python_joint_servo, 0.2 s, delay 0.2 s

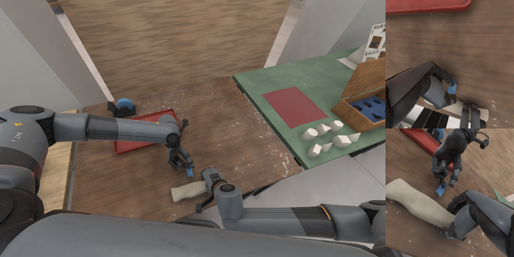R joints 24 51 -94 126 -18 -68 88, 312 -38 19, 0 0 -100, 94 33 0, 40, tips 17 16 124, 26 73 125, 6 74 125, -13 41 65. L joints 54 54 -86 112 89 -64 135, 373 50 40, -45 -72 -53, 1 -59 80, 10, tips 17 -28 124, 25 -65 125, 6 -44 75, -13 -40 66. Torso joints 758. Base. Head 6 54. Camera 122 7 683, 58 6 -81, 10 -100 0
right.servo_j([0.425, 0.886, -1.637, 2.197, -0.308, -1.186, 1.533])
right.gripper.move(0.040)
right.move_thumb(0.017, 0.016, 0.124)
right.move_index(0.026, 0.073, 0.125)
right.move_middle(0.006, 0.074, 0.125)
right.move_ring(-0.013, 0.041, 0.065)
left.servo_j([0.950, 0.934, -1.495, 1.959, 1.548, -1.117, 2.354])
left.gripper.move(0.010)
left.move_thumb(0.017, -0.028, 0.124)
left.move_index(0.025, -0.065, 0.125)
left.move_middle(0.006, -0.044, 0.075)
left.move_ring(-0.013, -0.040, 0.066)
torso.move(0.758)
base.move(0.000, 0.000, 0.000)
head.move(0.097, 0.950)

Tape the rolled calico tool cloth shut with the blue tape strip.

right.servo_j([0.429, 0.891, -1.633, 2.215, -0.299, -1.197, 1.525])
right.gripper.move(0.025)
right.move_thumb(0.017, 0.020, 0.124)
right.move_index(0.026, 0.071, 0.125)
right.move_middle(0.006, 0.072, 0.124)
left.move_thumb(0.017, -0.028, 0.123)
left.move_ring(-0.013, -0.040, 0.067)
